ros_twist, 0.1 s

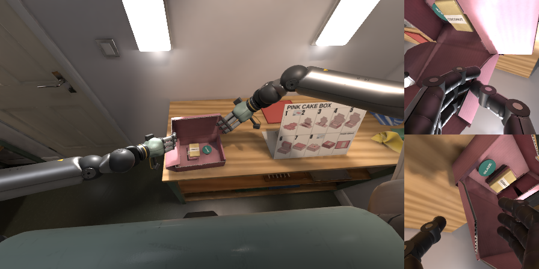R 543 -148 1013, 16 53 -83, -78 58 22, 72, tips 0 -45 145, 23 44 147, 0 44 146, -23 44 147. L 486 111 984, 66 -57 -49, 44 82 -35, 0, tips 0 7 142, 23 2 143, 0 -9 147, -23 -9 147. Base. Head -4 54. Camera 127 -5 1502, 59 -4 -81, -7 -100 0

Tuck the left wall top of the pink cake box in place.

right_twist: {linear: {x: 0.000, y: 0.000, z: 0.000}, angular: {x: 0.00, y: 0.00, z: 0.00}}
right_gripper: {position: 0.067}
right_thumb: {thumb_x: 0.000, thumb_y: 0.032, thumb_z: 0.000}
right_index: {index_x: 0.000, index_y: -0.043, index_z: 0.000}
right_middle: {middle_x: 0.000, middle_y: -0.038, middle_z: 0.000}
right_ring: {ring_x: 0.000, ring_y: -0.032, ring_z: 0.000}
left_twist: {linear: {x: 0.000, y: 0.000, z: 0.000}, angular: {x: 0.00, y: 0.00, z: 0.00}}
left_gripper: {position: 0.000}
left_thumb: {thumb_x: 0.000, thumb_y: 0.000, thumb_z: 0.000}
left_index: {index_x: 0.000, index_y: 0.000, index_z: 0.000}
left_middle: {middle_x: 0.000, middle_y: 0.000, middle_z: 0.000}
left_ring: {ring_x: 0.000, ring_y: 0.000, ring_z: 0.000}
cmd_vel: {linear: {x: 0.000, y: 0.000}, angular: {z: 0.00}}
head: {pan: 0.00, tilt: 0.00}
